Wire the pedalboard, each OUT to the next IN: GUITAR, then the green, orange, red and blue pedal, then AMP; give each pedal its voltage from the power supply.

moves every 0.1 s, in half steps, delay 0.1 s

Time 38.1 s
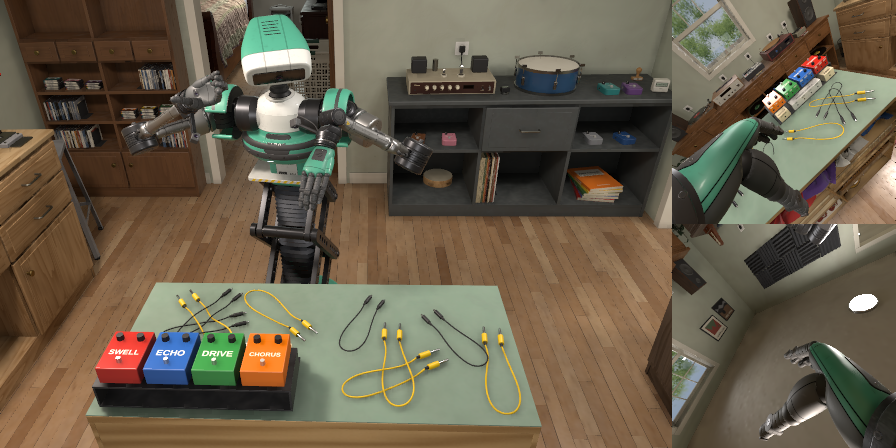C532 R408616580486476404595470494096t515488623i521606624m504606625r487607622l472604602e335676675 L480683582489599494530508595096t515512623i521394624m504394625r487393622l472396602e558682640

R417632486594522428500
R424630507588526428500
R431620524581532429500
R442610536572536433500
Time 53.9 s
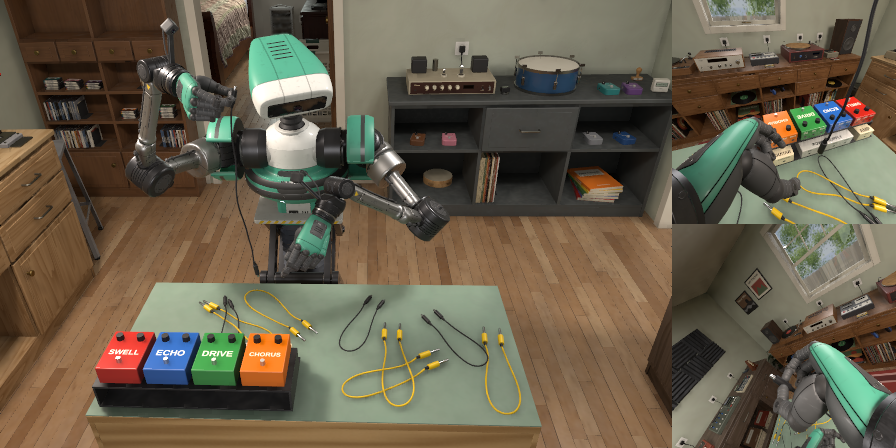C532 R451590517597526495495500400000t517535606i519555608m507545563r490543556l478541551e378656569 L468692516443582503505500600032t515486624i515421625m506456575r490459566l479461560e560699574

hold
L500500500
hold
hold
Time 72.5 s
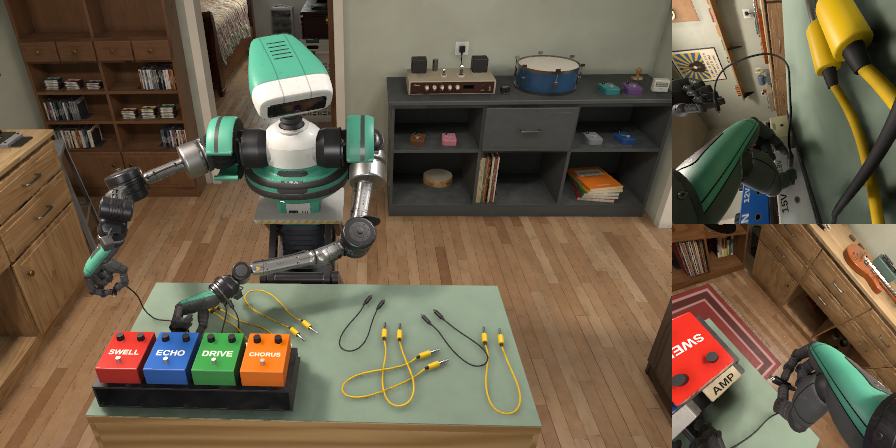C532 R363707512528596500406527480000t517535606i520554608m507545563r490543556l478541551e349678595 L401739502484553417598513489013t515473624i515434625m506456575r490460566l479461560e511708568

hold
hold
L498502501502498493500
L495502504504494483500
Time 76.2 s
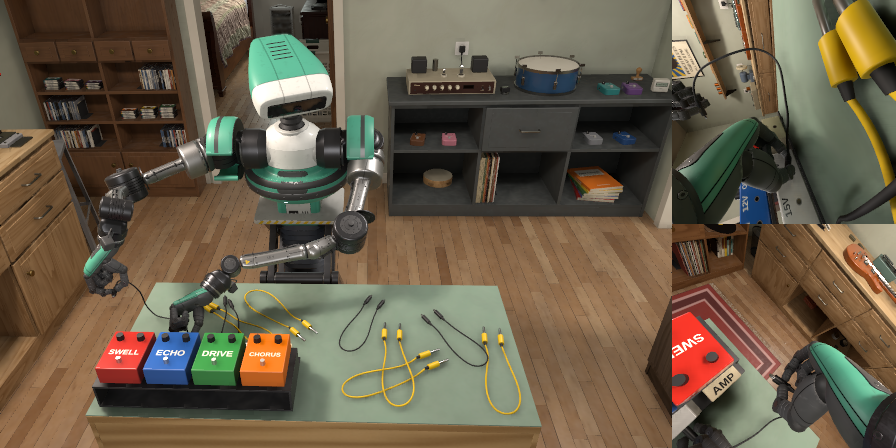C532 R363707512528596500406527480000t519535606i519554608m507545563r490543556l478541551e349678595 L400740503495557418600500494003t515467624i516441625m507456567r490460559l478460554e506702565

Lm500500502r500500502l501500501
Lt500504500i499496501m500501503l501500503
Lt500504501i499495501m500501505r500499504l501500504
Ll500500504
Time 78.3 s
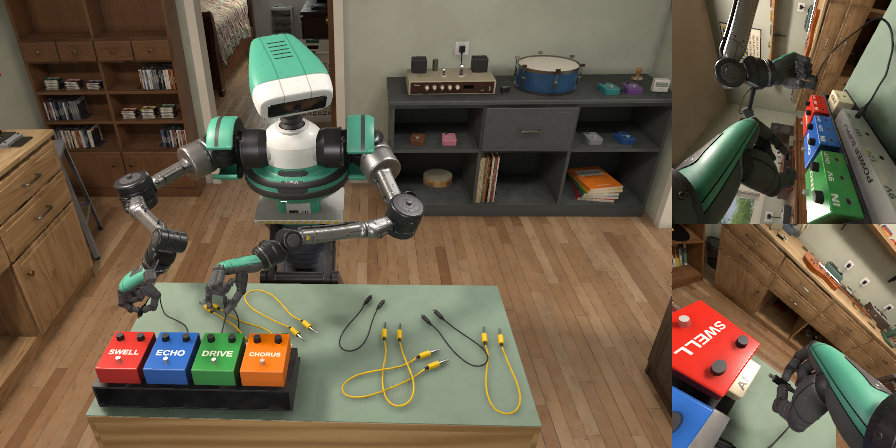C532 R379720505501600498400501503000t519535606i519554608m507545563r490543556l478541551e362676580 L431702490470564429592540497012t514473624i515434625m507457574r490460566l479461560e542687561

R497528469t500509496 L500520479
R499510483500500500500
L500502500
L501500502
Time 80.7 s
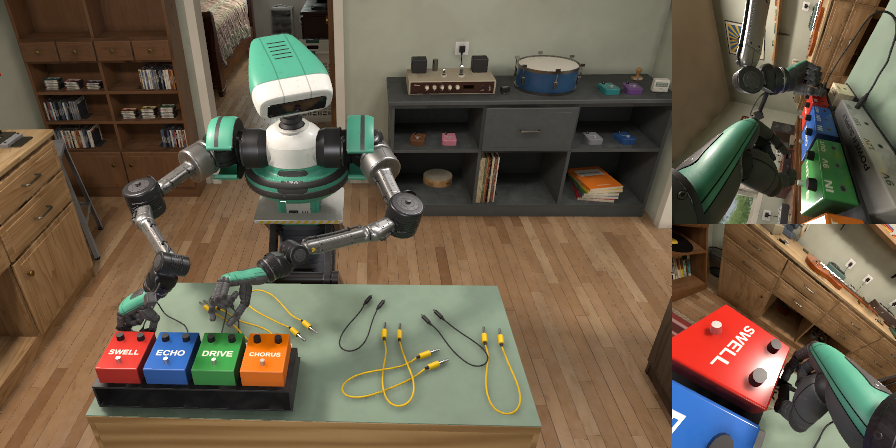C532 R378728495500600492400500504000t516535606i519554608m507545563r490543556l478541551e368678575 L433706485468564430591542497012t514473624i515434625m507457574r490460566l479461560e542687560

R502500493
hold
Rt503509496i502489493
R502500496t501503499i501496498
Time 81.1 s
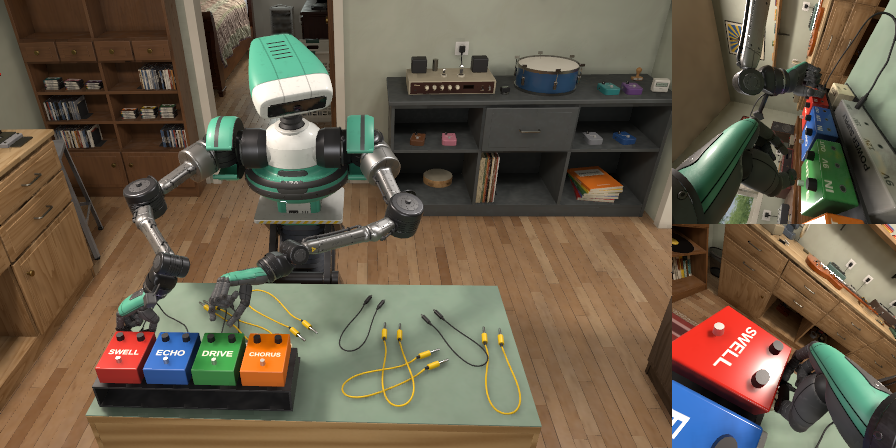C532 R378728495499600492400500504000t516535606i519554608m507545563r490543556l478541551e368678575 L433706485468564430591542497012t514473624i515434625m507457574r490460566l479461560e542687560

Rt500499500i501500500
R502500499t500499500i501501500
R501500502i500500499
Ri500500499
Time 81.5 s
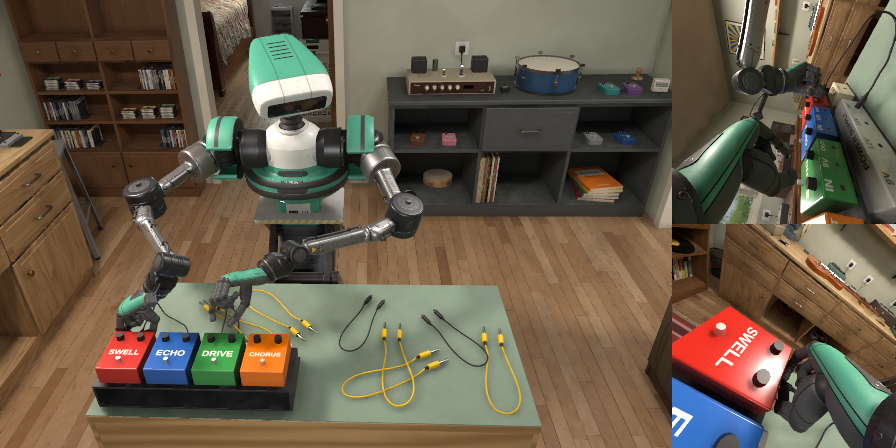C532 R379728494499600491400500504001t516534606i520556609m507545563r490543556l478541551e368678575 L433706485468564430591542497012t514473624i515434625m507457574r490460566l479461560e542687560

R500502503t500497500i500502499
Rt500491500i499511499m500499504r500498502l501499502
Rt500488500i498514499m500499506r500498506l501497503
Rt501494500i498508500m500500506r500500505l501498505
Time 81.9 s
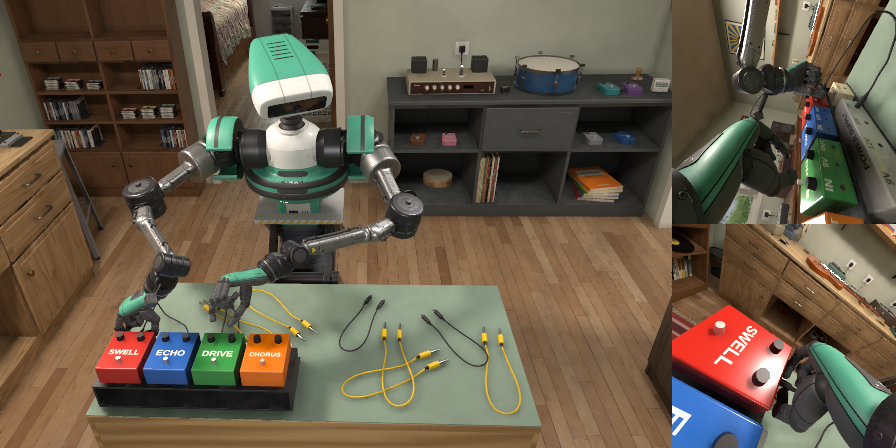C532 R379728495500600492400500504011t516528606i519563608m507544565r490541557l478541552e368678575 L433706485468564430591542497012t514473624i515434625m507457574r490460566l479461560e542687560

R501496502t501501500i499501500m500500506r500500503 L501498502500498500500
R501480502m500500505r500500502l500500502 L512496505504494499500
R500458503m500500504r500500502l500500502 L525492511509488498500
R500436503t500501500r500500502 L538484517512484498500
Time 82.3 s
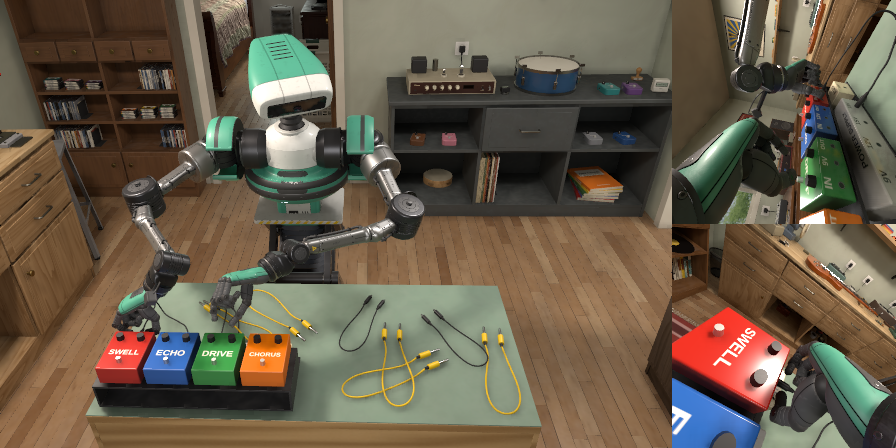C532 R379724495499600492400500504014t517526606i517567607m507544573r490541562l479539557e368677575 L435706486472567431591541503012t514473624i515434625m507457574r490460566l479461560e543689561

R502420506r500500502l500500502e494464502 L551480523516478497500
R506402508500492500500r500500502e493454501 L570476527523470496500
R513396512500482500500l500500502e487448509 L585472532529462497500
R524420522501466502500r500499501e474454522 L589470534530460498500
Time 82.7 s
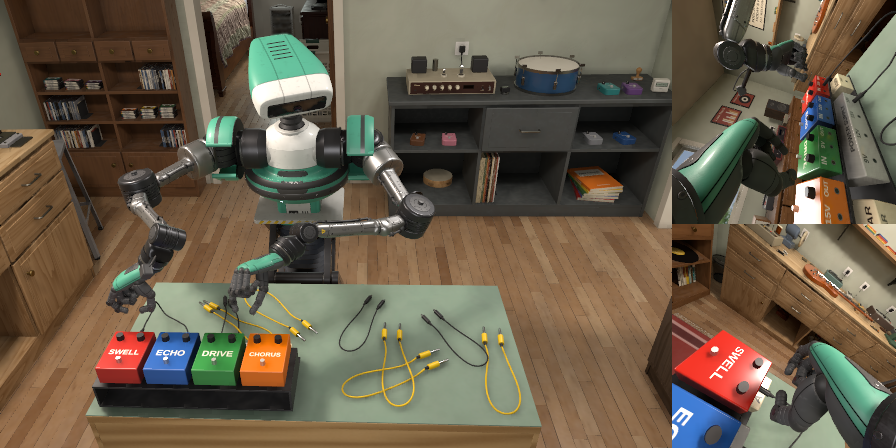C532 R379708496500600491400500500014t517527606i517567607m507544574r490541565l478539559e366671576 L448702490484575436589538524012t514473624i515434625m507457574r490460566l479461560e549690564

R532448531500450503500r500499501e460470536 L587470534528462499500
R535470536500442503500e457490539 L583472532528462502500
R534474534500442503500e457490545 L580472532527464504500
R534476534500442503500e461494544 L580476532527466504500
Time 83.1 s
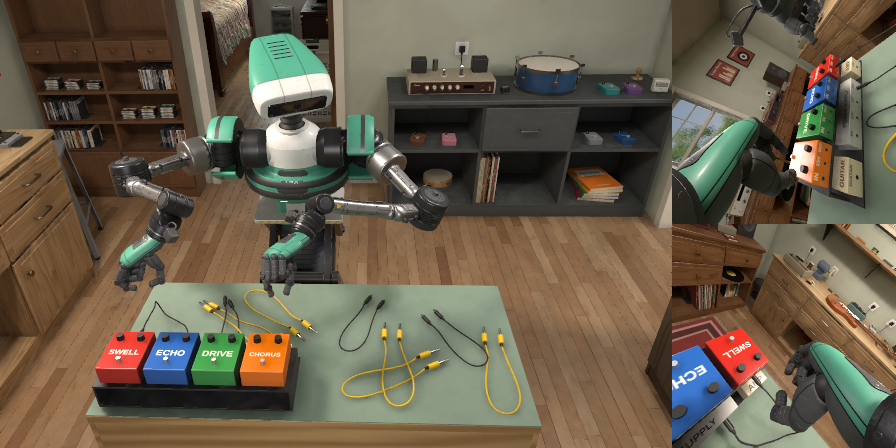C532 R386697503501600491407497464014t517527606i517567607m507544574r490540566l478539560e359664582 L466696498499587451578532554012t514473624i515434625m507457574r490460566l479461560e559687568

R535472536498440501500 L581472531525466508500
R534476537498440501500 L581476531526466509500
R534474537498440501500 L580476529525466511500
R535474536498442501500 L579476528523466512500
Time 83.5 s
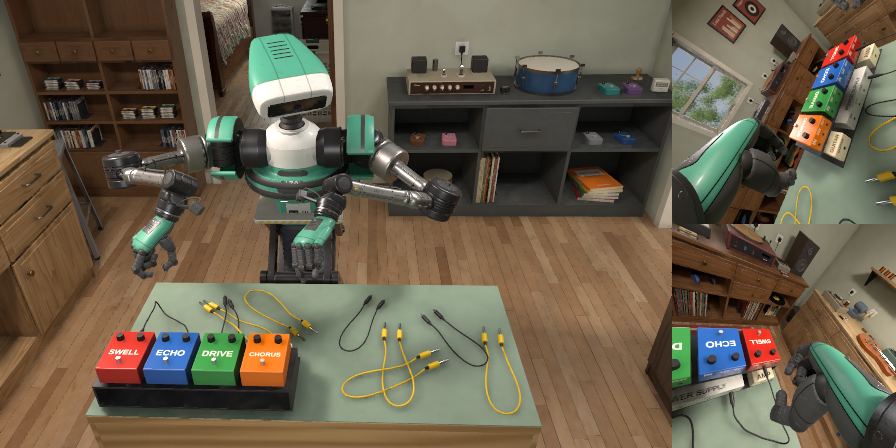C532 R394692510503600491431495428014t517527606i517567607m507544574r490540566l478539560e351663591 L484692505503594467559524577012t514473624i515434625m507457574r490460566l479461560e567683573

R534474534497442500500 L580476529523466512500
R534476534497442500500 L581476531523466515500
R534476534497442500500 L580474529521466516500
R530478532497446500500 L575478526519468516500
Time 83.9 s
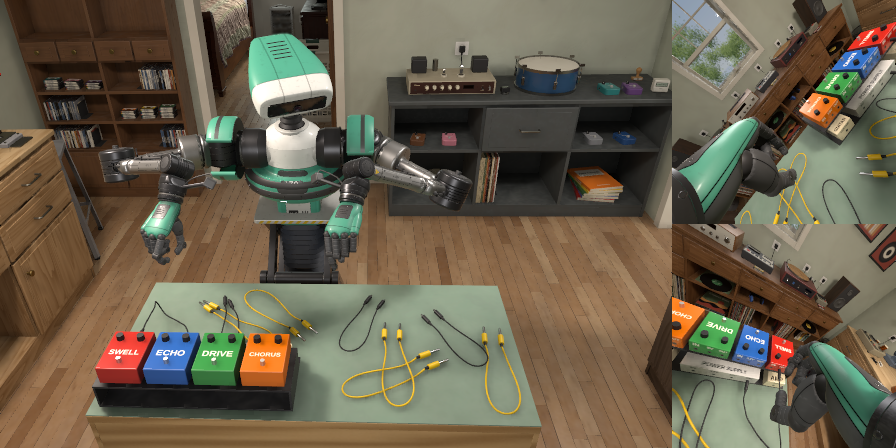C532 R401686518505599490468493406014t517527606i517567607m507544574r490540566l478539560e346664601 L501687512499598483536517592012t514473624i515434625m507457574r490460566l479461560e576680581

R525480529499452498500 L568480524516472515500
R521486522499462498500 L554484520513478512500
R517488517499472498500 L539488514508484509500
L522494507504492505500
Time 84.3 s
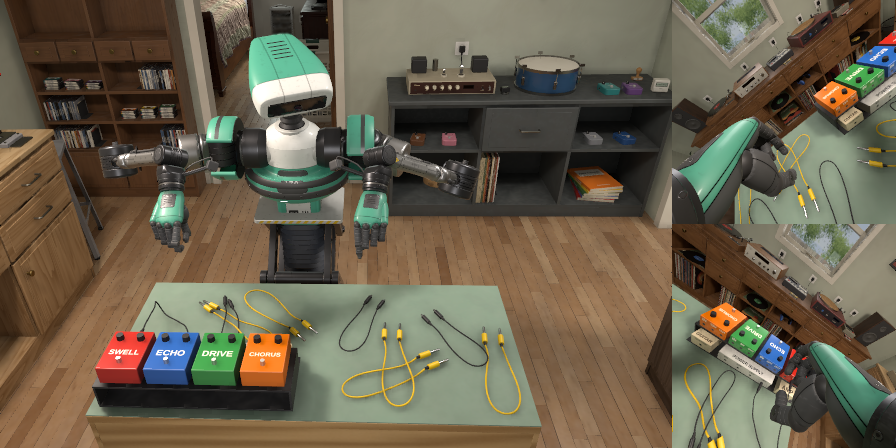C532 R407683524508599491500491400014t517527606i517567607m507544574r490540566l478539560e343664607 L513683518491599492516510598012t514473624i515434625m507457574r490460566l479461560e583677589

R501498502502496499500
R500500500
hold
hold
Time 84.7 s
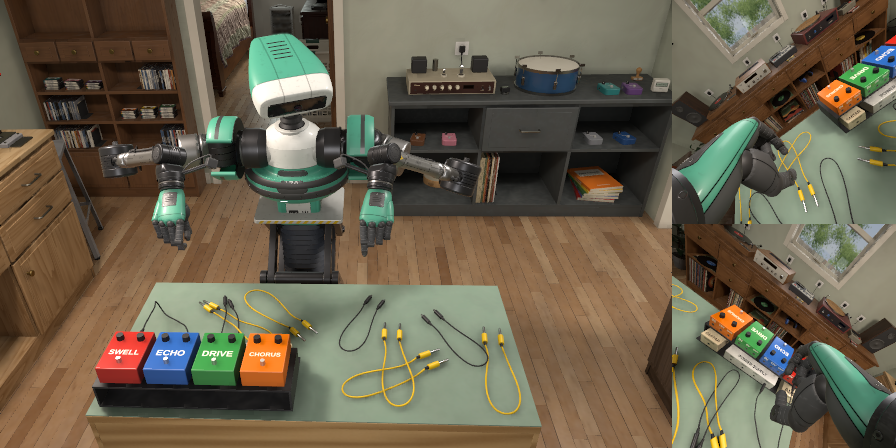C532 R407682524509599492504491400014t517527606i517567607m507544574r490540566l478539560e342664608 L515683518490599492514509599012t514473624i515434625m507457574r490460566l479461560e584676592

Rt501498504i499504506
Rt500488514i497515515
Rt500474517i498529516
Rt500469512i499531508
Rt500476503
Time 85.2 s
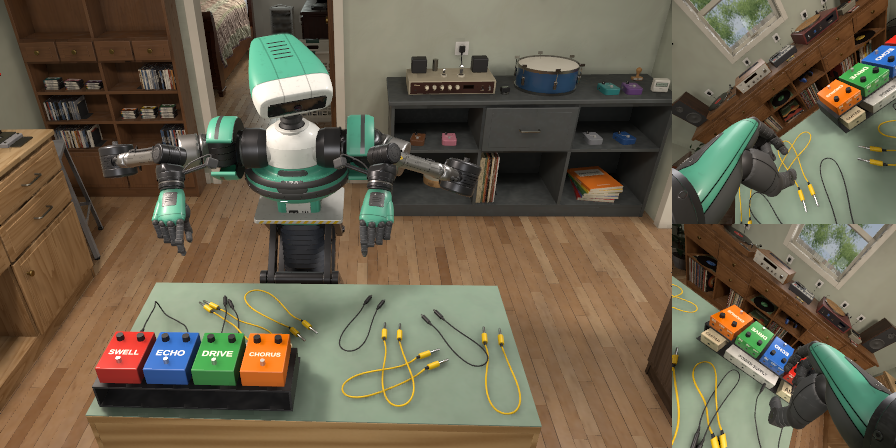C532 R407682524509599492504492400036t518514620i514585623m507544574r490540566l478539560e342664608 L515683518490599492514509599012t514473624i515434625m507457574r490460566l479461560e584676592

Rt498488499i501508499
Rt497494498
Rt498497499
hold
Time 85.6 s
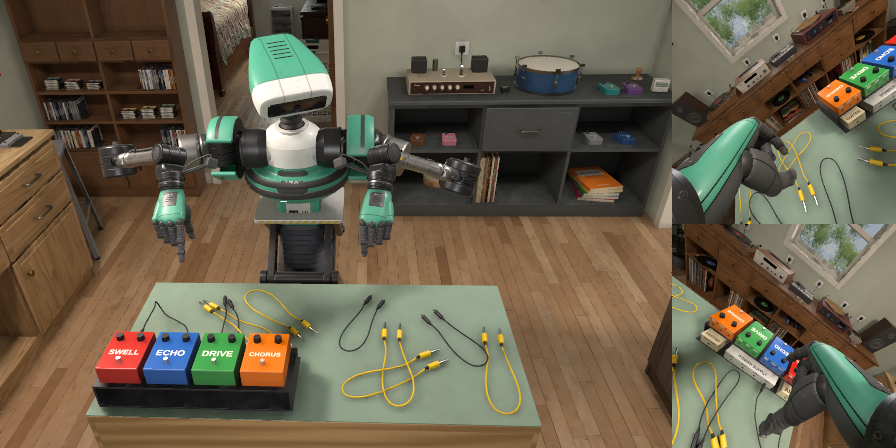C532 R407682524509599492504492400070t515489623i515604624m507544574r490540566l478539560e342664608 L515683518490599492514509599012t514473624i515434625m507457574r490460566l479461560e584676592

hold
B500497497
B498488489
B495476479
R487500503499500498500 B493466470
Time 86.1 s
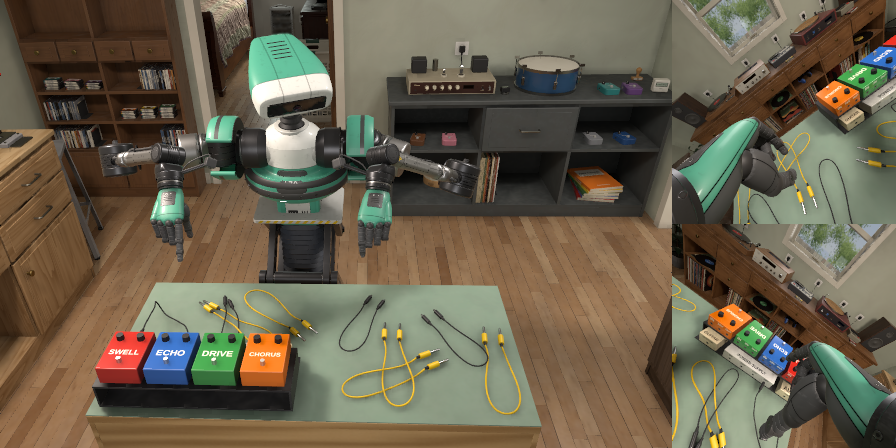C532 R405682525509599492502492400071t515488623i516604624m507544574r490540566l478539560e340664610 L513683518489599493515509598012t514473624i515434625m507457574r490460566l479461560e582676590

B492458464
B491454460
L498498501 B490454459
B491457461
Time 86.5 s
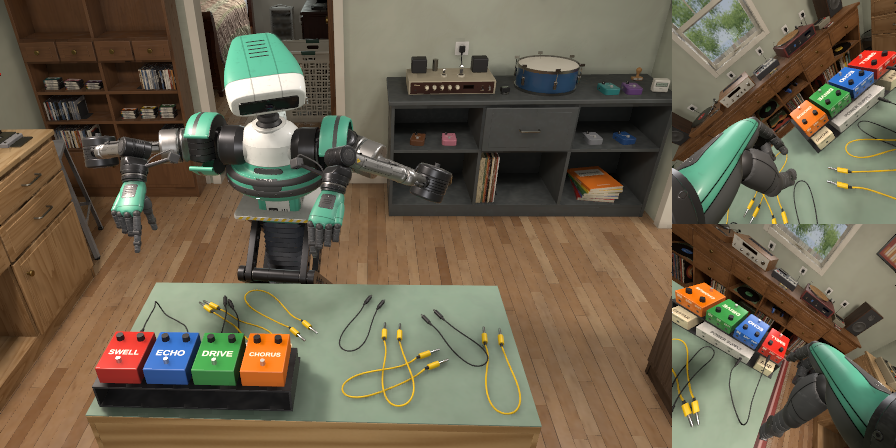C532 R375682537508599491492491401071t515488623i516604624m507544574r490540566l478539560e321664628 L482682519489599494525509596012t514473624i515434625m507457574r490460566l479461560e559676584

B493463467
B495472475
B497483485
hold
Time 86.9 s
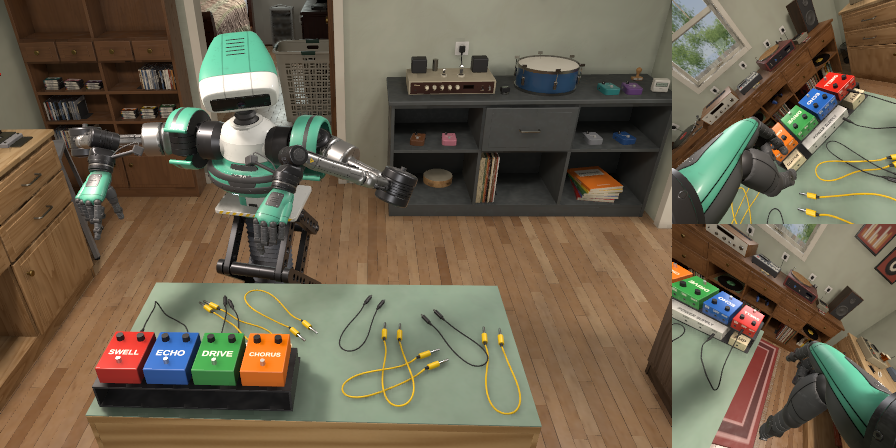C532 R348682552508599489482491402071t515488623i516604624m507544574r490540566l478539560e303664648 L452682523489599495535509593012t514473624i515434625m507457574r490460566l479461560e536676579

hold
hold
hold
hold
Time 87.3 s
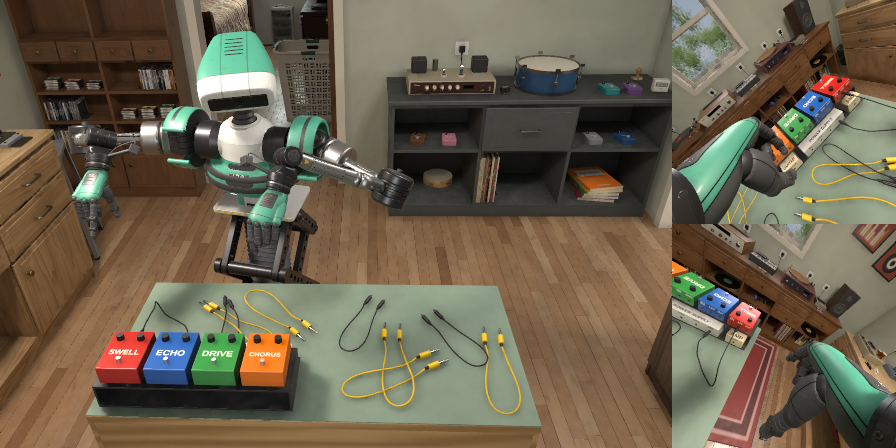C532 R349682552507599490482491402071t515488623i516604624m507544574r490540566l478539560e303664648 L453683522488599495536509593012t514473624i515434625m507457574r490460566l479461560e535676578

hold
hold
hold
L485514504501504502500
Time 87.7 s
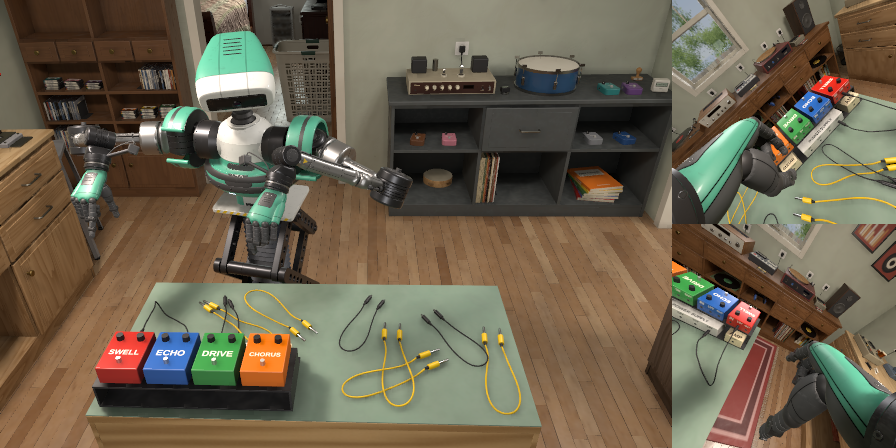C532 R348682552507599490481491402071t515488623i516604624m507544574r490540566l478539560e303664648 L451682522489599495536509593012t514473624i515434625m507457574r490460566l479461560e535676579

L465530511503510500500
L442546521504516502500
L427558528507520502500
L417568532507524502500
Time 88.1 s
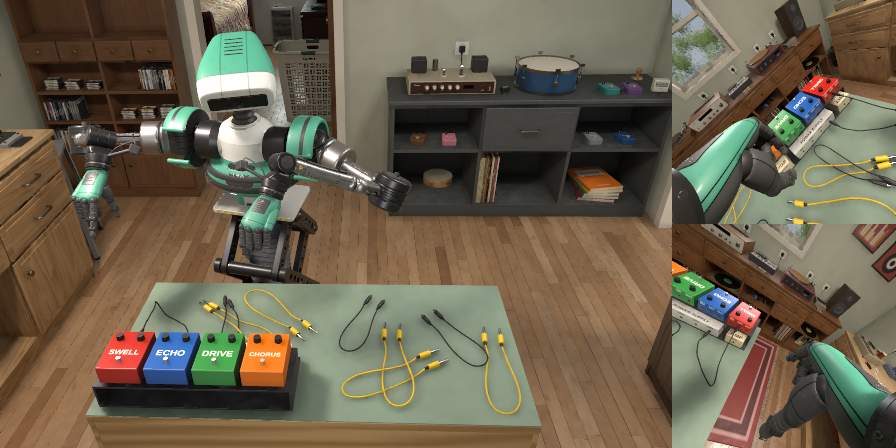C532 R348682552507599490481491402071t515488623i516604624m507544574r490540566l478539560e303664648 L445688525488599497542508591012t514473624i515434625m507457574r490460566l479461560e533679577

L411574534507526502500
L408578534507526502500
L411584531507524502500
L417594529507520502500
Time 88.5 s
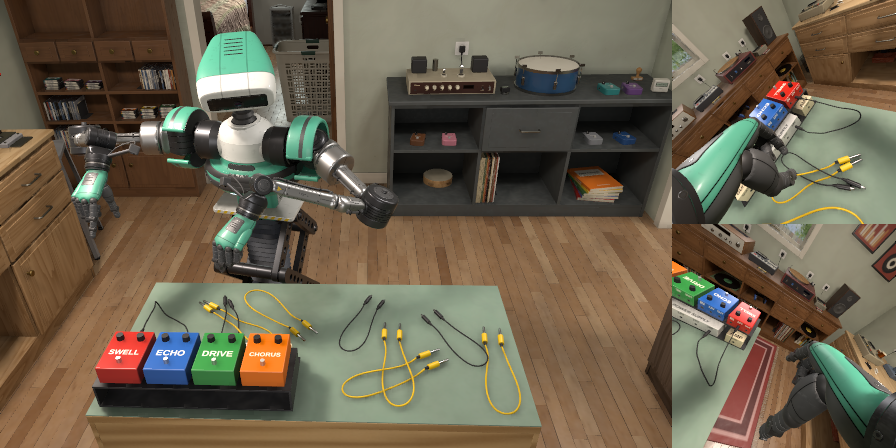C532 R348682552507599490481491402071t515488623i516604624m507544574r490540566l478539560e303664648 L424706533487599506559503580012t514473624i515434625m507457574r490460566l479461560e521690570

L426600524504516502500e457542492
L442596518503510500500
L458588512501506502500
L472568508
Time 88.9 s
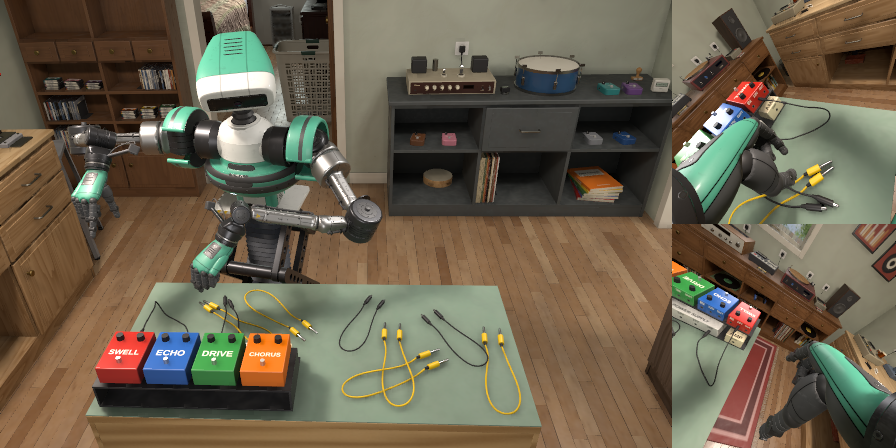C532 R348682552507599490481491402071t515488623i516604624m507544574r490540566l478539560e303664648 L409726537488599511568500574012t514473624i515434625m507457574r490460566l479461560e512698569

L484548506
L494524502500500500500
L500508500
hold
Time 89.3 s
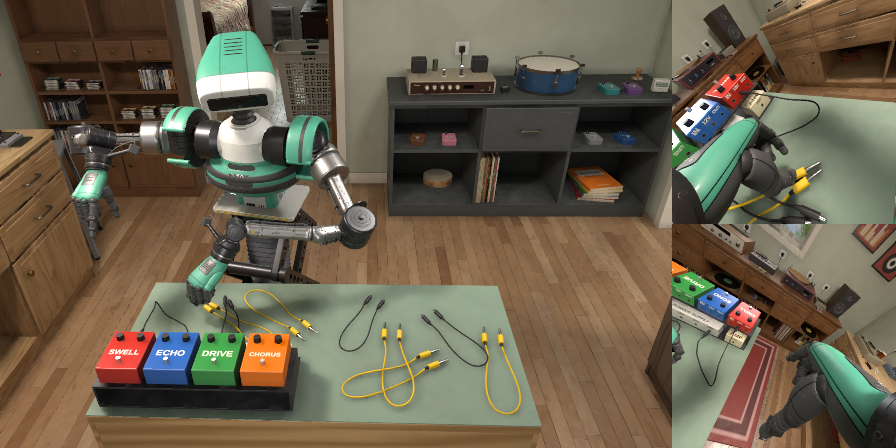C532 R348682552507599490481491402071t515488623i516604624m507544574r490540566l478539560e303664648 L406735538488599512568500573012t514473624i515434625m507457574r490460566l479461560e511701570

hold
hold
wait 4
L503522500500498500500
L506542500
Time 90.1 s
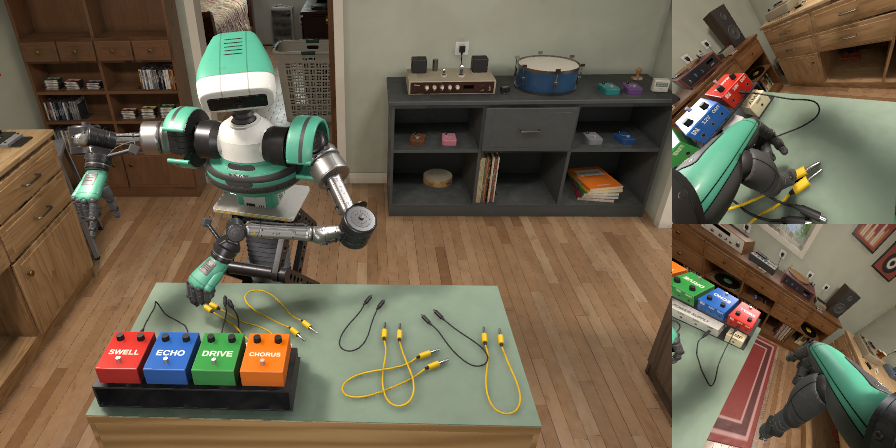C532 R348682552507599490481491402071t515488623i516604624m507544574r490540566l478539560e303664648 L406736538488599511568500573012t514473624i515434625m507457574r490460566l479461560e511701570

L506548500501498502500
L503540500
L502524499
L500508500
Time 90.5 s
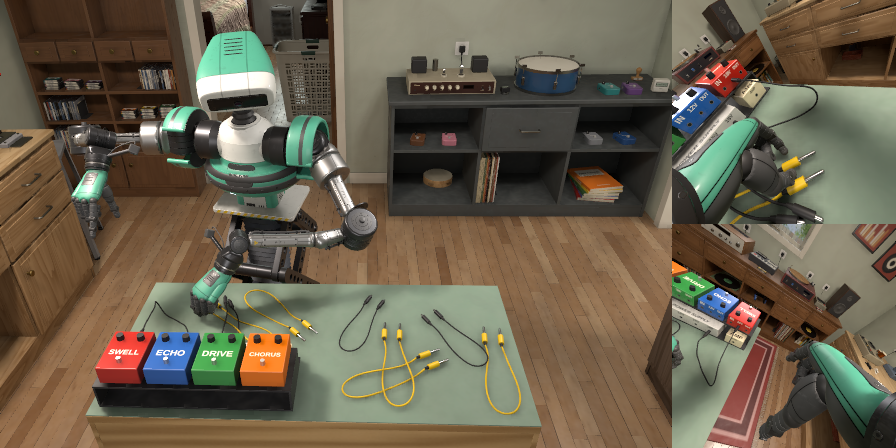C532 R348682552507599490481491402071t515488623i516604624m507544574r490540566l478539560e303664648 L407744538487598512567500574013t514473624i515434625m507457574r490460566l479461560e512704572

Lt501500500
Lt501498500i500503500
Lt500496500i500505500
hold
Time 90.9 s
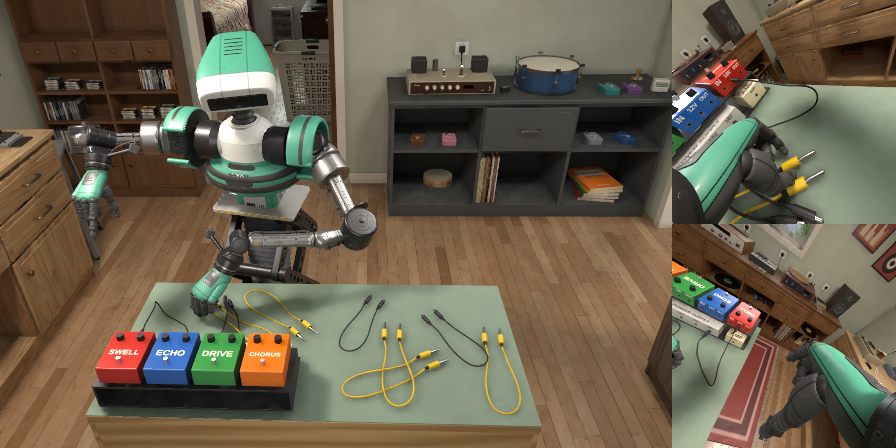C532 R348682552507599490481491402071t515488623i516604624m507544574r490540566l478539560e303664648 L407744538487598512567500574012t515473624i515435626m507457574r490460566l479461560e512704572

Lt500495500i500506500
Li501505500
Lt501495500i501506500
Lt501494500i501506500
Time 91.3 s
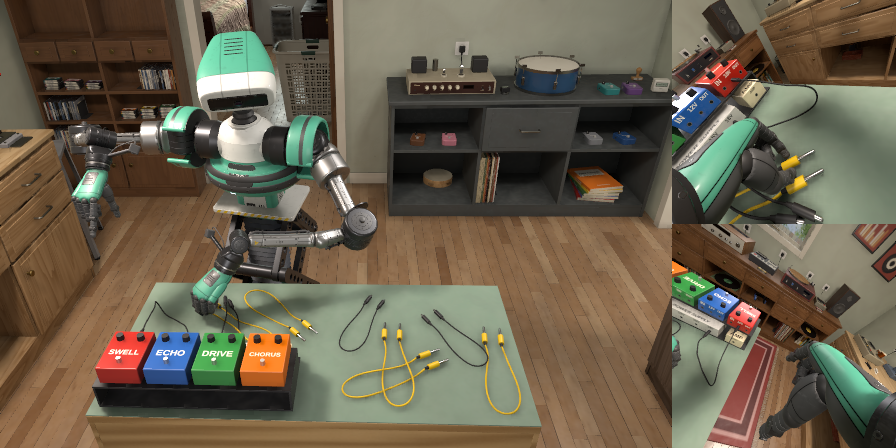C532 R348682552507599490481491402071t515488623i516604624m507544574r490540566l478539560e303664648 L407744538487598512567500574007t515471625i516441626m507457574r490460566l479461560e512704572

Lt500493500i500506500
Lt500494499
Lt501490497i501507497r500500499l500500499
Lt501484495i502513494m500500497r500500497l500500497
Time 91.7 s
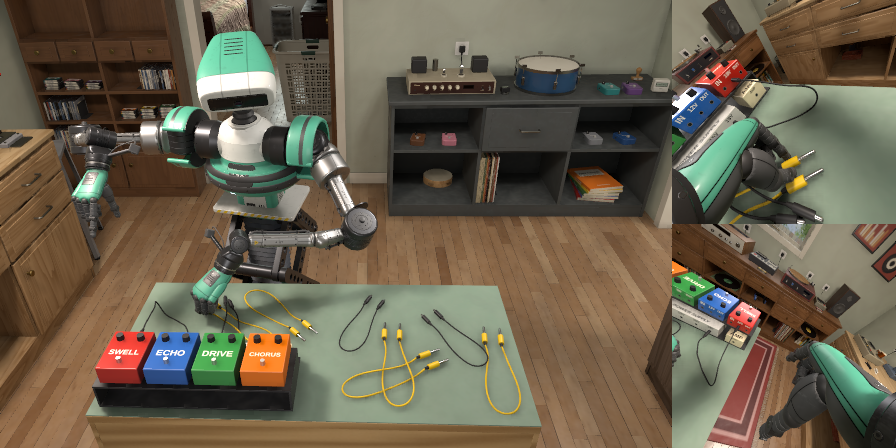C532 R348682552507599490481491402071t515488623i516604624m507544574r490540566l478539560e303664648 L407744538487598512567500574004t515470626i516445627m507457574r490460566l479461560e512704572

Lt502479493i503517492
Li503515493m500500497r500500497l501499497
L498494501t502479493i503516493m500500497r500500497
L494472505m500500497l501499498
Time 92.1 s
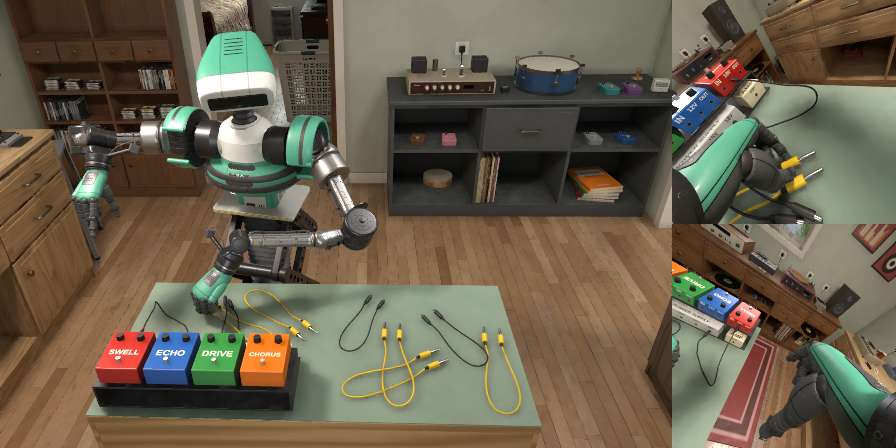C532 R348682552507599490481491402071t515488623i516604624m507544574r490540566l478539560e303664648 L407744538487598512567500574003t515469625i516446625m507457570r490460562l479460556e512704572

L474462525498500501500t502482495i502514495m500500497r500500497l500500498
L450470556t502488497i502509497m500500497l500500498e463504484
L437488574t502489497m500500497r500499497l500500498
L434504574t502491498i502510497m500500497l500499498
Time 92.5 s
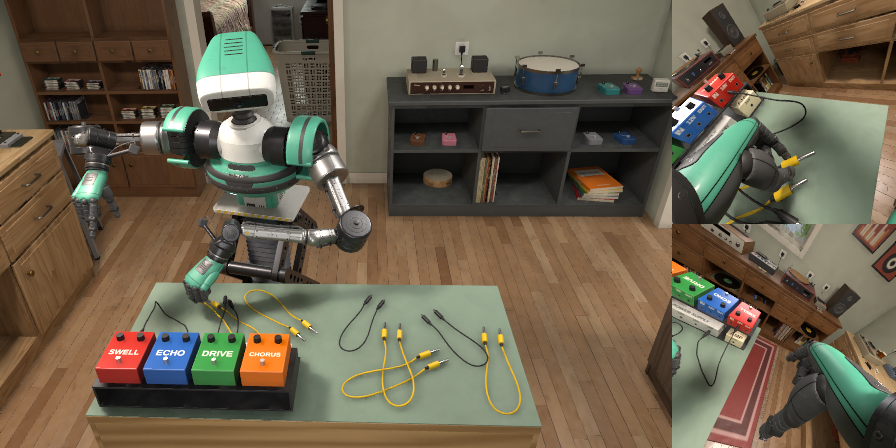C532 R348682552507599490481491402071t515488623i516604624m507544574r490540566l478539560e303664648 L398739548487598511567500574002t514468625i517445626m507457566r490459559l479460553e505705569

L450520556m500499498
L475534529i501509497
L492530509t501495499i500504499
L500516503t500499500i500499500m500501501l500501501
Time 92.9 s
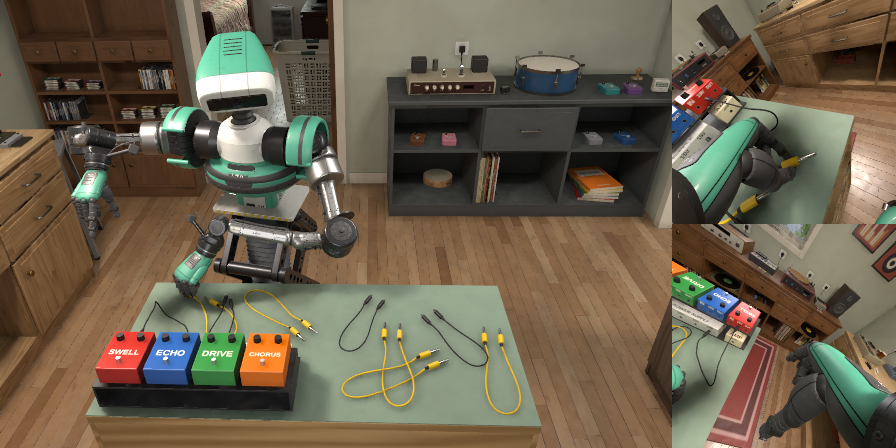C532 R348682552507599490481491402071t515488623i516604624m507544574r490540566l478539560e303664648 L391744556487598512567500574003t514469625i517445626m507456564r490459557l478459552e499710570

Lt500501500i500499500
Lt500502500i500499500
Lt500503500i500498500
L502502499t500504500i500497500
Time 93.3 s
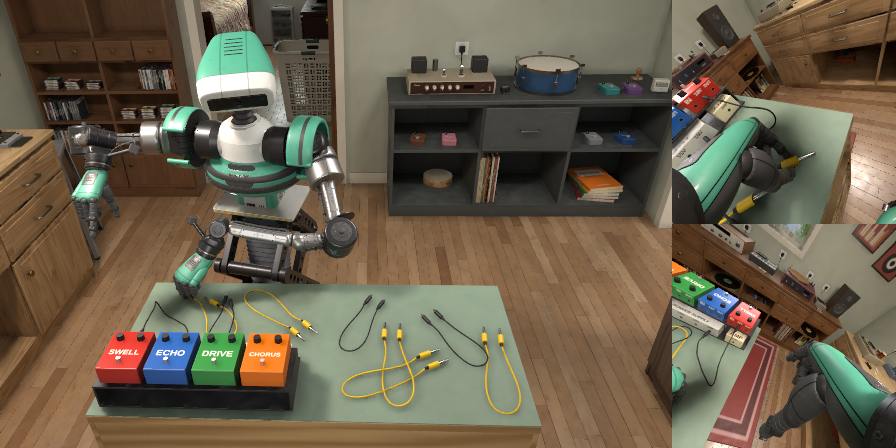C532 R348682552507599490481491402071t515488623i516604624m507544574r490540566l478539560e303664648 L391744556487598511567500574005t514469625i517442626m507457565r490459557l478460553e499710571

Lt501510500i499488499m500499503r500501504l500500502
Lt501512500i498485498m500500505
Lt501511500i498486498m500500503l501502503
Lt501504500i499498500m499500507r500500506l501501505
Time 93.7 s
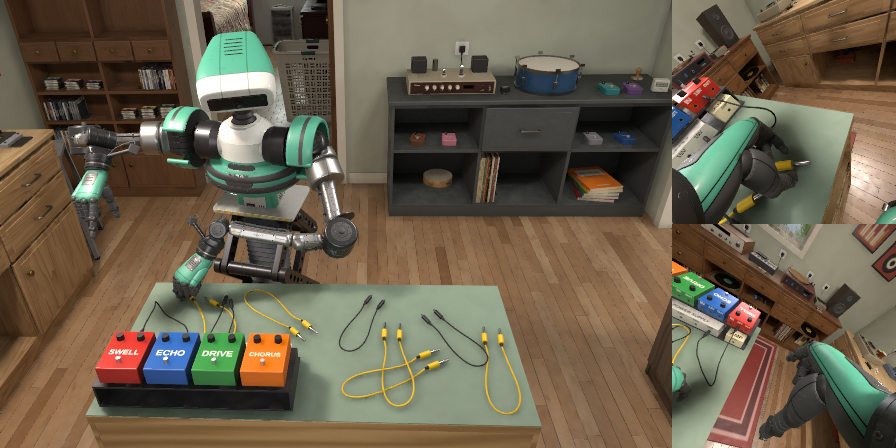C532 R348682552507599490481491402071t515488623i516604624m507544574r490540566l478539560e303664648 L391744556487598512567500574019t515478624i515430625m507457569r490460561l478460555e499710571

L500496500t500490500i500509501
L500488500t500489500
L500476500t500494500i500505500
L501466502t500498500i500501500
